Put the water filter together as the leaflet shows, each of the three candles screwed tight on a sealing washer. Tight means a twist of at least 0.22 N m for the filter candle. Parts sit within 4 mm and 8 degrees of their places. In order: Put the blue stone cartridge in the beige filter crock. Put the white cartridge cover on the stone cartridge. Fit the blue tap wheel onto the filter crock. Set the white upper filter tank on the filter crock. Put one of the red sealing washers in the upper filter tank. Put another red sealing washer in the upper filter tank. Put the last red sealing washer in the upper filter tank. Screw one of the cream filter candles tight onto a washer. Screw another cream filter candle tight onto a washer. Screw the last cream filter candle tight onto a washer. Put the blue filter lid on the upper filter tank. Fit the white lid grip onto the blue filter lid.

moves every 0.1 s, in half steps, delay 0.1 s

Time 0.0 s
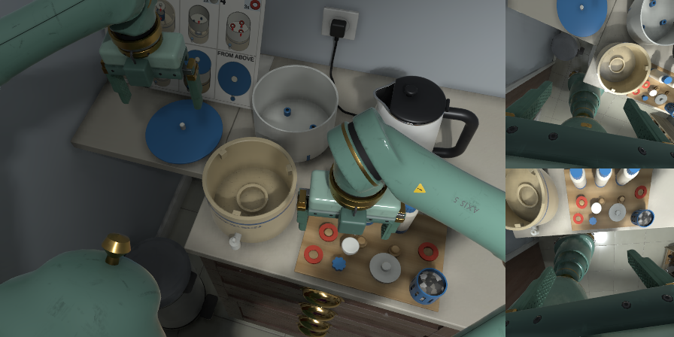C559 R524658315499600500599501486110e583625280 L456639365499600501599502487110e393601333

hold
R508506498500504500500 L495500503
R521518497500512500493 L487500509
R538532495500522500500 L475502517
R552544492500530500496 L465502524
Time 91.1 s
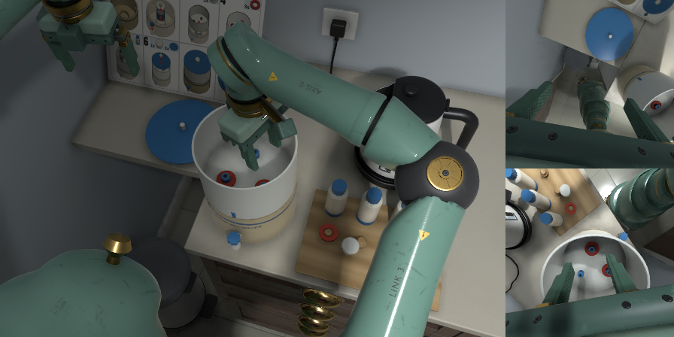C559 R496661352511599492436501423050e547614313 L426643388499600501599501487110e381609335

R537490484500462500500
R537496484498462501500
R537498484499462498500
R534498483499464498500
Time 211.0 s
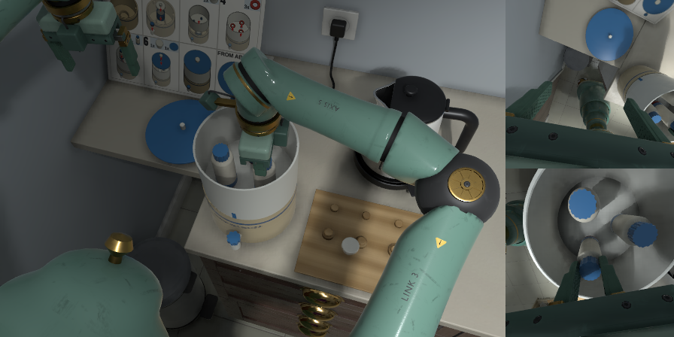C559 R494671353499600499526501597029e553619311 L426643388499600501599501487110e381609335

R500500496498594501500
R500500496498568501500
R500500496498530501500
R499500494498508501500
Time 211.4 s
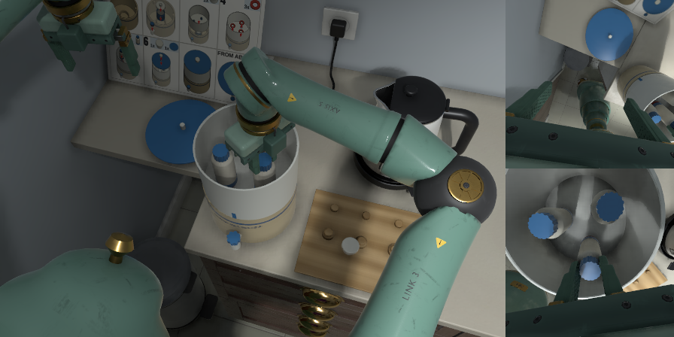C559 R494671353499600500578501563029e553622312 L426643388499600501599501487110e381610335

hold
hold
R501498497500500500500
hold
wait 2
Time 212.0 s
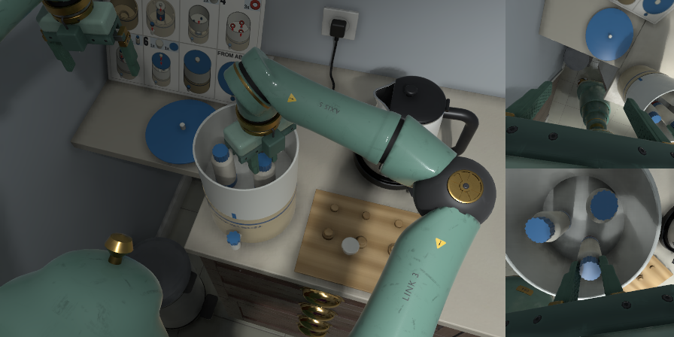C559 R494671353499600500581501559029e553622312 L426643388499600501599501487110e381610335

R501498497500500500500
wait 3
R501498497500500500514
R501498497500500500510
hold
R500500500500498500500
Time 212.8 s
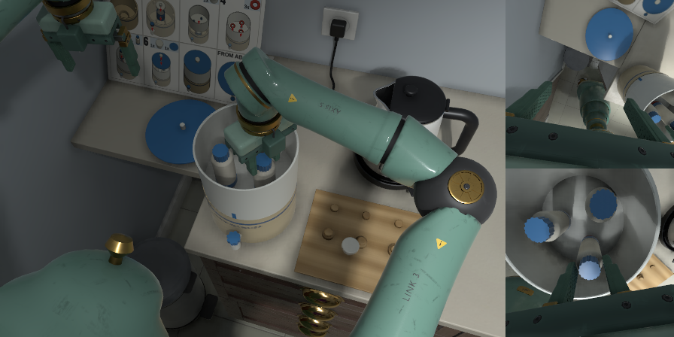C559 R495671353499600500581501559039e553622312 L426643387499600501599501487110e381609335

R498500501500492500500
R498500496500456500500
R500500496500416500500
R501500497500396500500
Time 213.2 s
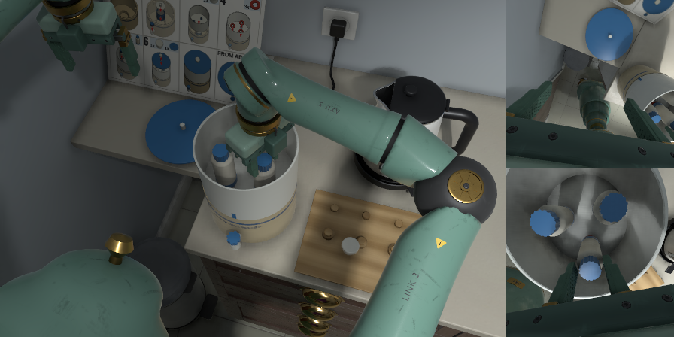C559 R494671353499600500566501575039e553622312 L426643388499600501599501487110e381610335

R499498498500394500500
R499498498500394500500
R499500498500392500500
R500500500500392500500
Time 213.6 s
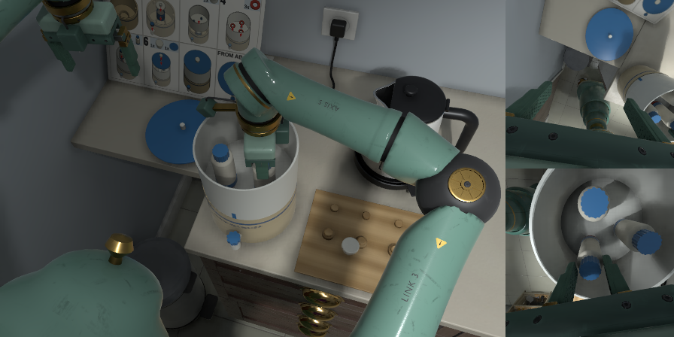C559 R494672353500600499492501600039e553619311 L426643388499600501599501487110e381610335

R500498500500392500500
R499498498500392500500
R499498498502392499500
R501498497502392499500
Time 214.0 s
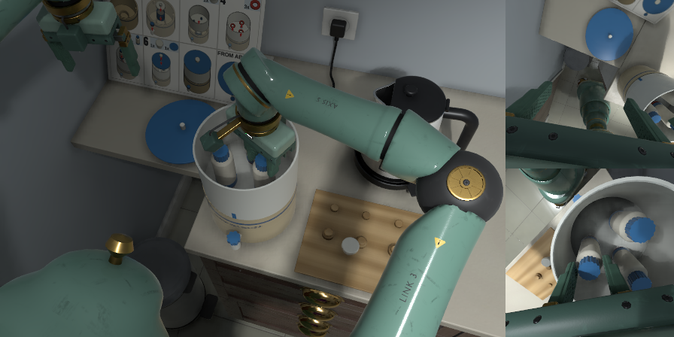C559 R494672353501600499422501563039e552616311 L426643388499600501599501487110e381610335

R501500497500392500500
R499498498500392500500
R497498499500392500500
R499498498500392500500
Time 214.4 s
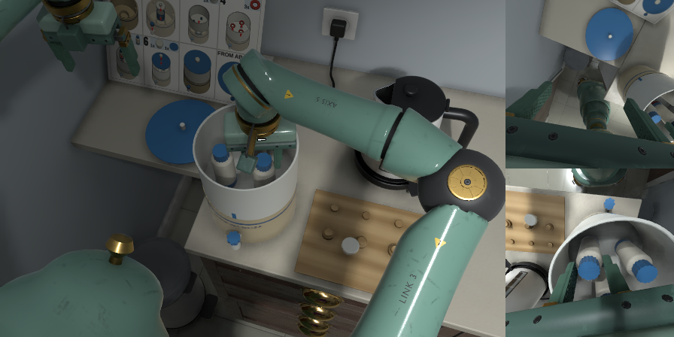C559 R494671353501600500401501487039e552614310 L426643388499600501599502487110e381610335

R502500499500394500500
R502500499500394500500
R499498498500392500500
R499498498500392500500
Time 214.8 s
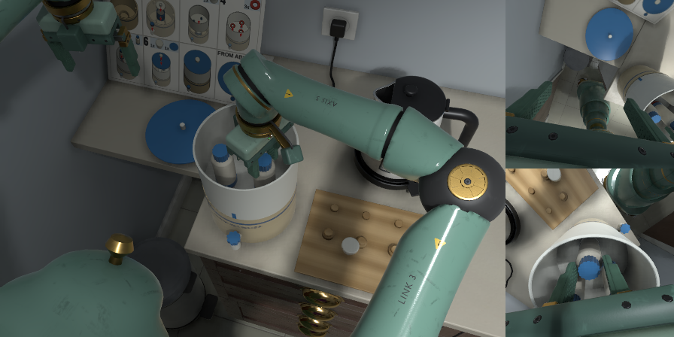C559 R494672353501600501440501420039e552612309 L426643387499600501599502487110e381610335

R500500500500392500500
R500500500500392500500
R499500498500392500500
R499498498500394500500
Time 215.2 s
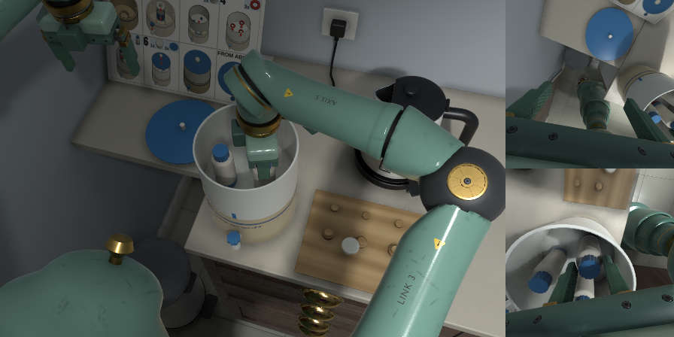C559 R494672353500600501517501401039e552611309 L426643388499600501599501487110e381610335

R500498500500394500500
R500498500500392500500
R501500497500396500500
R501500497500432500500
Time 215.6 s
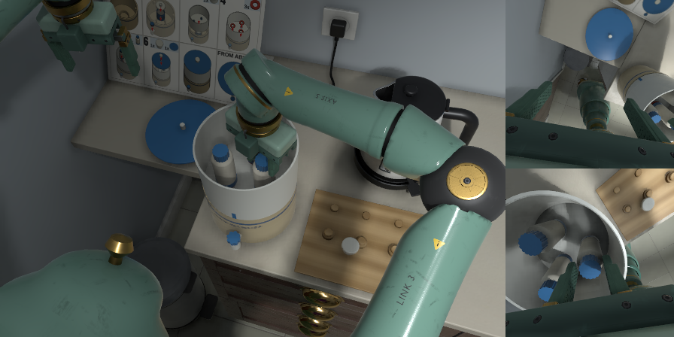C559 R494672353499600501582501443039e551610308 L426643387499600501599501487110e381610335

hold
R500498500
hold
R499498498500500500461
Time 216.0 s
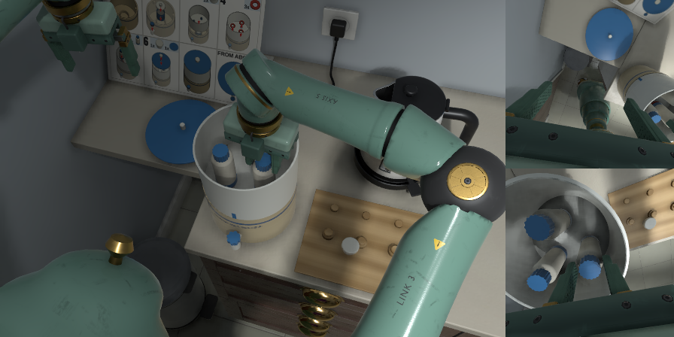C559 R494672353499600501592501461039e551610308 L426643387499600501599501487110e381610335

hold
hold
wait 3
R499500498500518500500
R499500498500554500500
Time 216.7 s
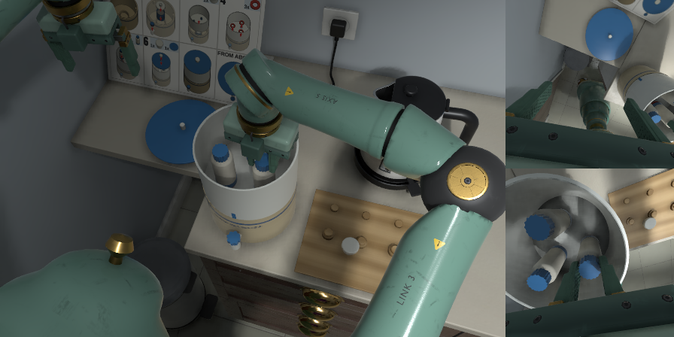C559 R494672353499600501592501461029e551610308 L426643388499600501599501487110e381610335

R500502500500582500500
R500502500500592500500
R499502498500594500500
R499502498500592500500
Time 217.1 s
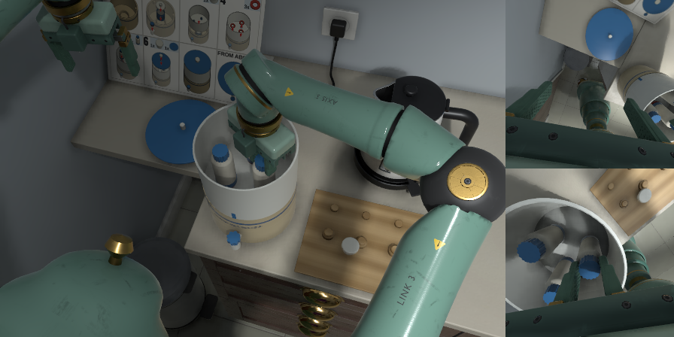C559 R494672353499600501560501420029e552611308 L426643387499600501599501487110e381609335

R501502497500592500500
R501502497500594500500
R501500497498594501500
R501500497498594501500
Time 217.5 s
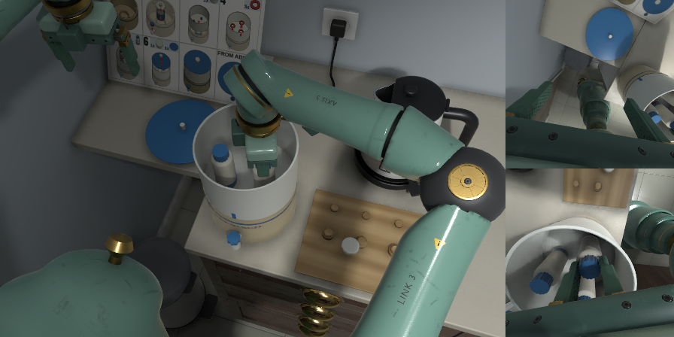C559 R494672353500600501495501400029e552612309 L426643388499600501599501487110e381610335

R501502497500594500500
R501502497500594500500
R501500497500592500500
R501500497500592500500
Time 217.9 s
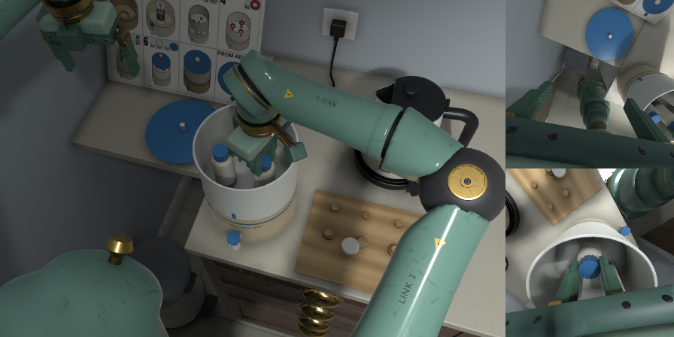C559 R494672353501600501432501427029e552613309 L426643388499600501599501487110e381609335

R501502497500594500500
R501500497500594500500
R499500498500594500500
R499502498500594500500
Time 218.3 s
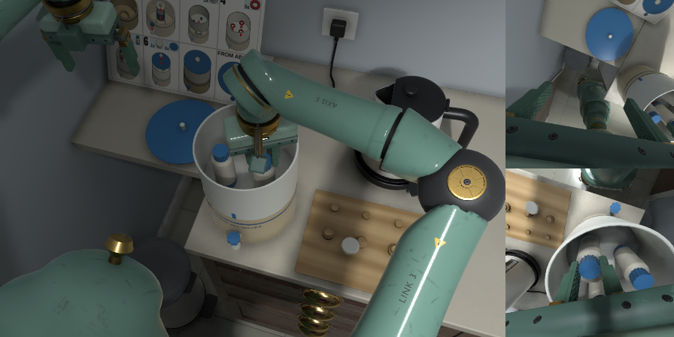C559 R494672353501600500401501488029e552615310 L426643388499600501599501487110e381610335

R499500498500592500500
R499500498500592500500
R498500496500594500500
R498502496500594500500
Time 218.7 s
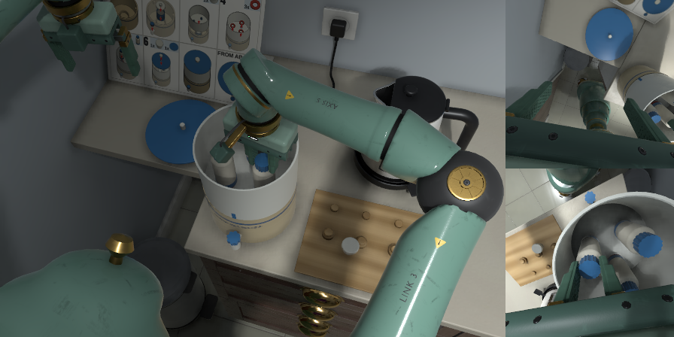C559 R494672353501600499416501554029e552616311 L426643388499600501599502487110e381610335

R499500498500594500500
R499500498500592500500
R499500498500592500500
R499500498500594500500
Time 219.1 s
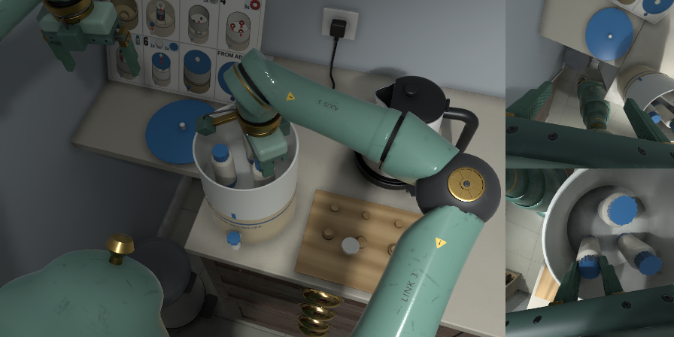C559 R495672353500600499471501596029e553619311 L426643387499600501599501487110e381610335

R499500498500594500500
R499502498500594500500
R499500498500594500500
R499500498500592500500
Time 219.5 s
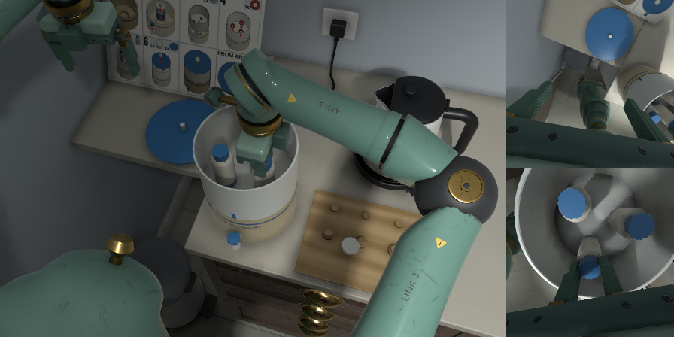C559 R495672353500600499539501592029e553621312 L426643387499600501599501487110e381609335

R499500498500574500500
R499500498500540500500
hold
hold
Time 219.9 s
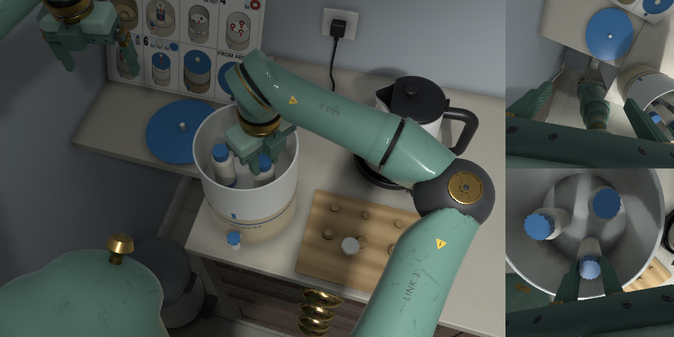C559 R495672353499600499580501561029e554624312 L426643388499600501599501487110e381610335

R499500498500500500514
R499500498500500500510
hold
hold
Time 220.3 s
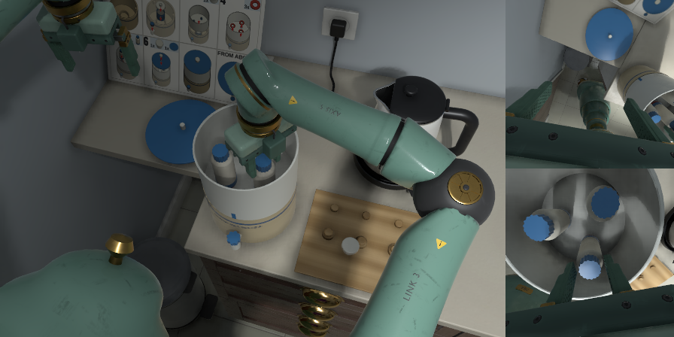C559 R495672353499600499580501560039e554624312 L426643387499600501599501487110e381610335

R500500500500494500500
R500500500500460500500
R500500500500418500500
R500498500500396500500
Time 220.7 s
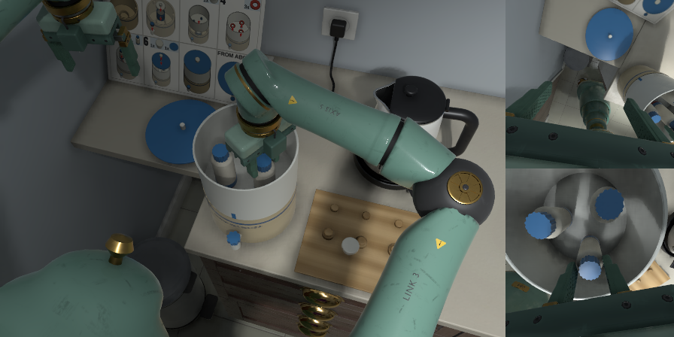C559 R494672353499600499572501569039e554623312 L426643387499600501599501487110e381610335

R499498498500392500500
R499498498500392500500
R499498498501394502500
R501498497501394502500
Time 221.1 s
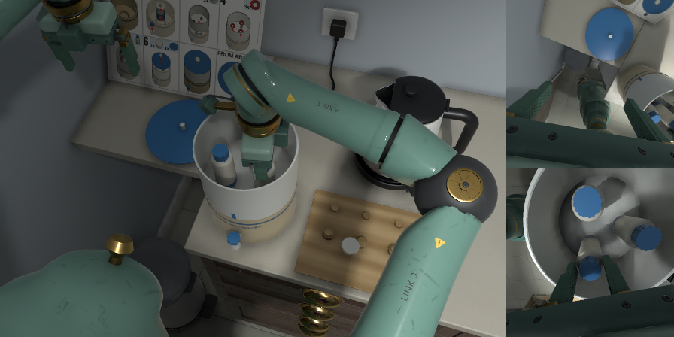C559 R494672353500600498501502600039e553620312 L426643387499600501599501487110e381610335

R502500499502392499500
R500500500502392499500
R499498498500392500500
R499498498500392500500
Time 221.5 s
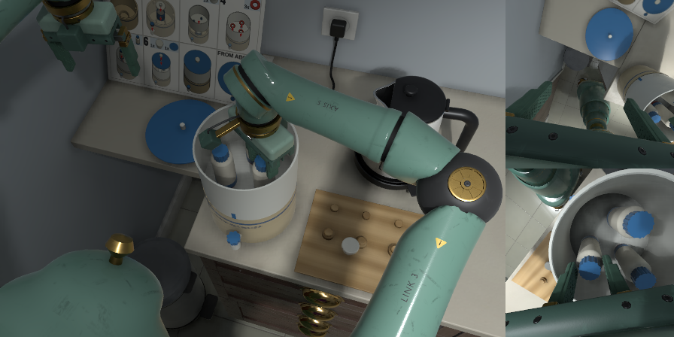C559 R494672353501600500429501570039e553617311 L426643387499600501599501487110e381610335

R500498500500392500500
R500498500500392500500
R499498498500394500500
R499498498500394500500
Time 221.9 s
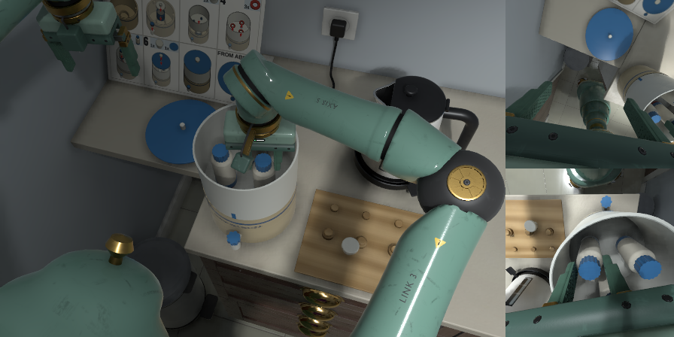C559 R494672353501600500400501497039e552615310 L426643387499600501599501487110e381610335

R499500498500392500500
R500500500500392500500
R500498500500392500500
R499498498500392500500
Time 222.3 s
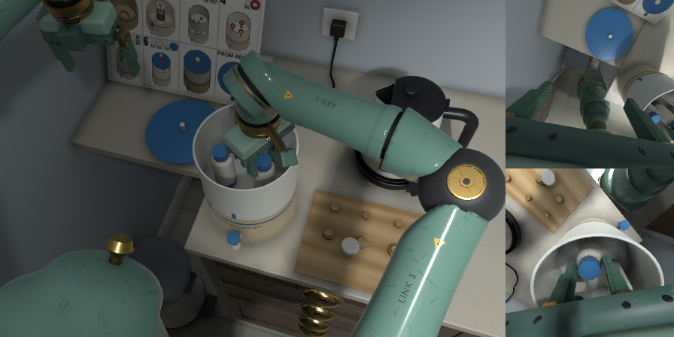C559 R494672353501600501432501426039e552613309 L426643387499600501599501487110e381610335

R501498497500392500500
R501500497500392500500
R499500498500392500500
R499500498500394500500
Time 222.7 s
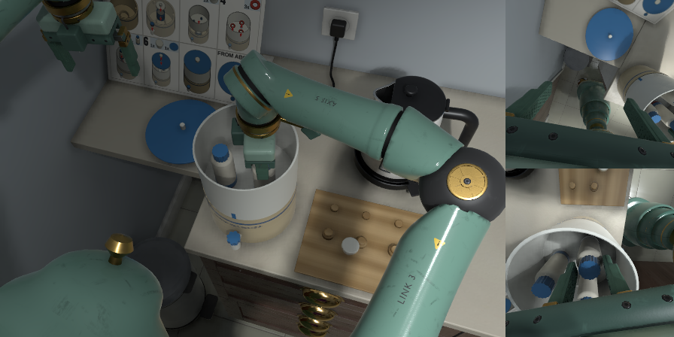C559 R494672353500600501507501400039e552612309 L426643387499600501599501487110e381610335

R500498500500394500500
R500498500500392500500
R499498498500396500500
R501500497500432500500
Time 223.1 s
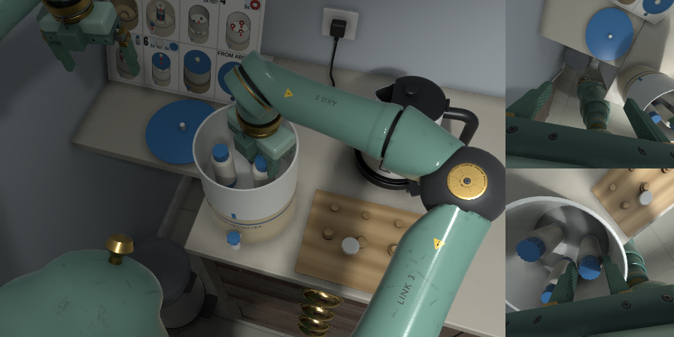C559 R494672353499600501576501435039e552611308 L426643387499600501599501487110e381610335

hold
hold
hold
R499498498500500500461
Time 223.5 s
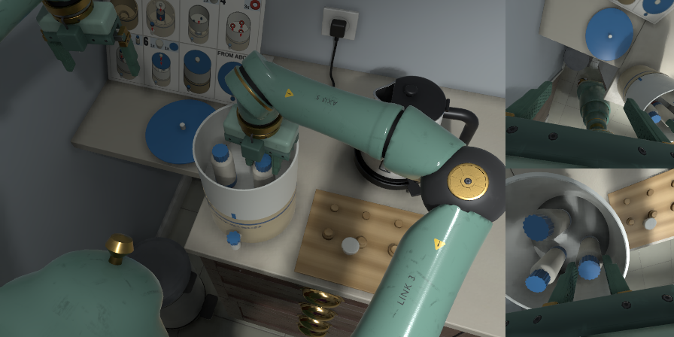C559 R494672352499600501592501461039e552610308 L426643387499600501599501487110e381610335

hold
hold
hold
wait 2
R499500498500518500500
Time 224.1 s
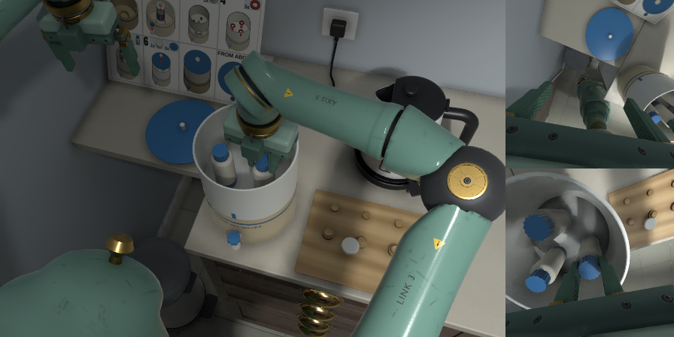C559 R494672353499600501592501461029e552610308 L426643388499600501599501487110e381610335

R499500498500554500500
R499502498500582500500
R499502498500592500500
R501502497500594500500
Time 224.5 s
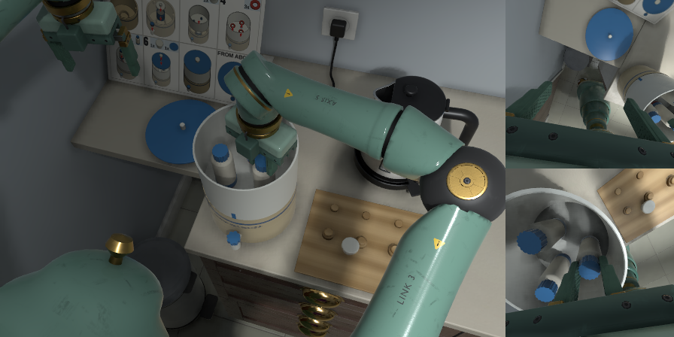C559 R494672353500600501573501432029e552611308 L426643387499600501599501487110e381609335

R501500497500594500500
R501500497500592500500
R501500497500592500500
R501502497500594500500
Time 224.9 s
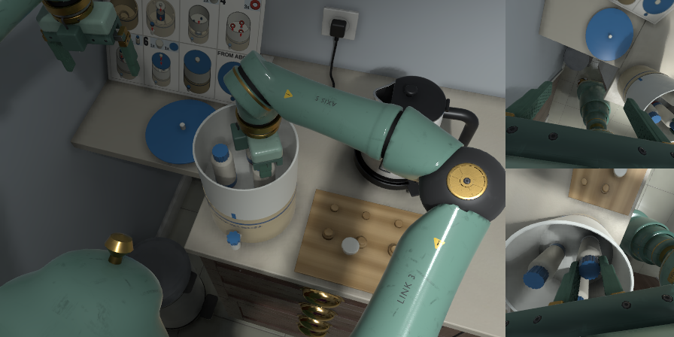C559 R494672353500600501512501401029e552612309 L426643388499600501599501487110e381610335

R501502497500594500500
R501500497500594500500
R501500497500594500500
R501500497500592500500
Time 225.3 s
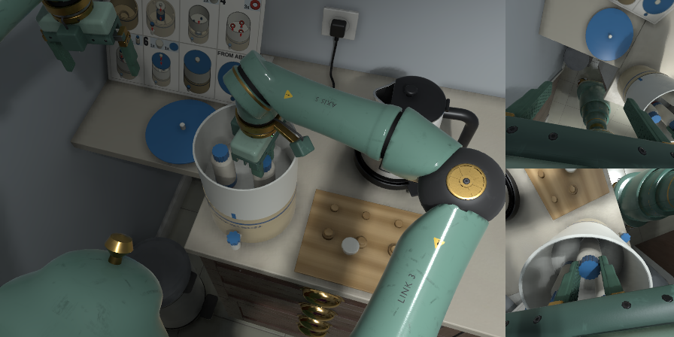C559 R494672353501600501445501416029e552613309 L426643388499600501599501487110e381610335

R501502497500592500500
R501502497500594500500
R501500497500594500500
R500500496500592500500
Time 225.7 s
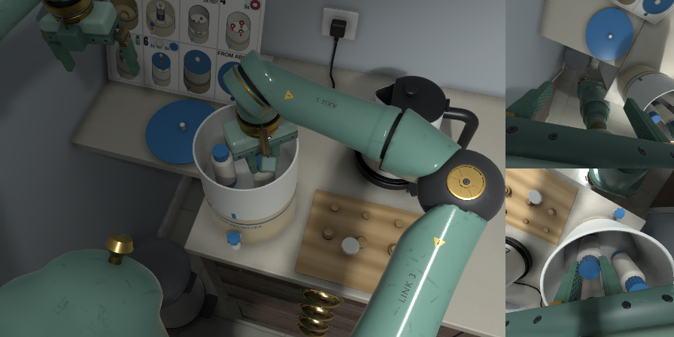C559 R494672353501600500404501471029e552615310 L426643388499600501599501487110e381609335

R500500496500592500500
R500502496500594500500
R500500496500594500500
R500500496500594500500
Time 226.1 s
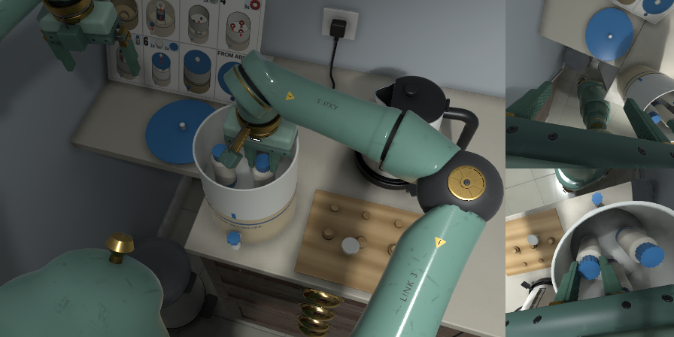C559 R494672353501600499408501539029e553617311 L426643388499600501599501487110e381609335

R498500496500594500500
R498500496500592500500
R498502496500592500500
R498500496500594500500
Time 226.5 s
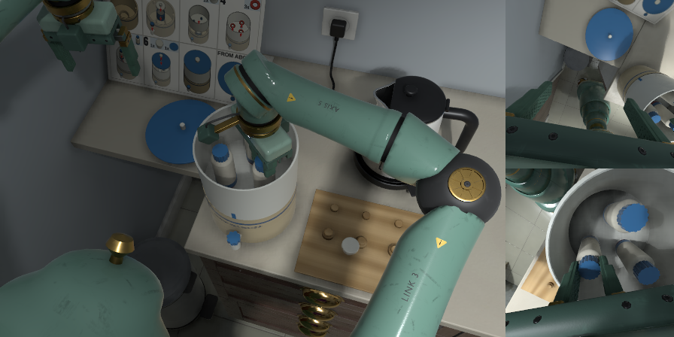C559 R495672353500600499454501589029e553619311 L426643388499600501599502487110e381610335

R498500496500594500500
R498500496500592500500
R499500498500592500500
R499500498500594500500
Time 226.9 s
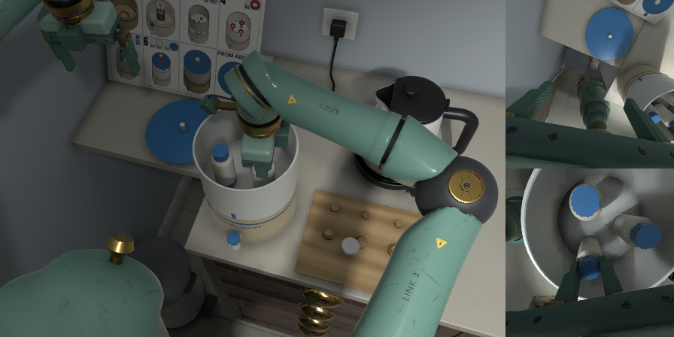C559 R495673353500600499522501598029e554622312 L426643388499600501599502487110e381610335

R499502498500594500500
R499500498500576500500
R499500498500540500500
hold
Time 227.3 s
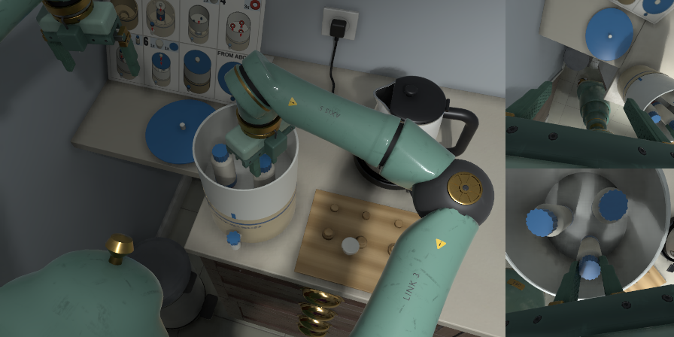C559 R495673353499600499577501564029e554625313 L426643387499600501599501487110e381609335

hold
R499500498500500500515
R499500498500500500510
hold
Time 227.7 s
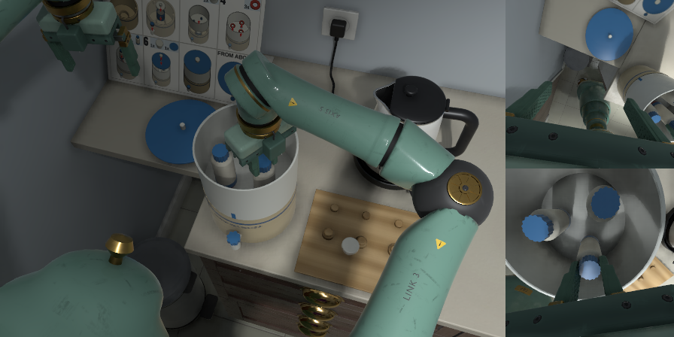C559 R495673353499600499580501560030e554625313 L426643387499600501599501487110e381610335

hold
R500500500500494500500
R500500500500458500500
R499500498500416500500
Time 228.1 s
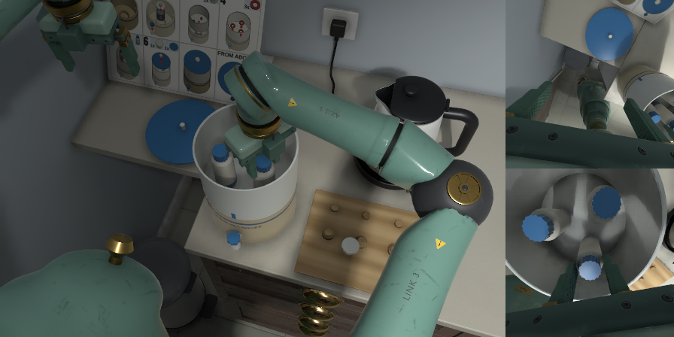C559 R494673353499600499579501561039e554625313 L426643387499600501599501487110e381610335

R501498497500396500500
R501498497500392500500
R499498498500392500500
R499498498500392500500
